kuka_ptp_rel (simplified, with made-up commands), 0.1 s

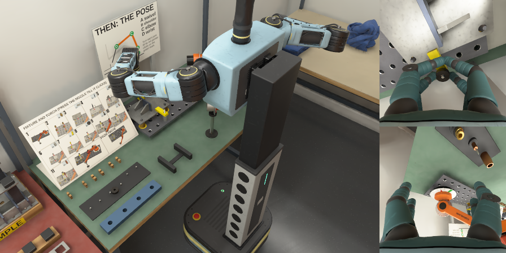R joints 97 144 -110 135 97 -62 -140, 251 -419 1041, 41 29 -87, -58 81 0, 112, tips 19 -66 131, 19 66 131, -19 66 131, -19 -66 131. L joints 76 27 -94 75 81 -77 -65, 533 126 957, 0 -1 -100, 42 91 -1, 0, tips 19 7 126, 19 -3 124, -19 -19 131, -19 19 131. Torso joints 825. Base. Camera -520 880 1987, 48 -52 -70, -74 -68 -1

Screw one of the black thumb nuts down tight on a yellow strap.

R: PTP_REL {A1 0.00, A2 -0.01, A3 0.13, A4 0.03, A5 0.06, A6 -0.08, A7 0.06}
L: PTP_REL {A1 0.86, A2 -0.43, A3 -1.13, A4 -1.28, A5 1.23, A6 0.52, A7 -13.25}
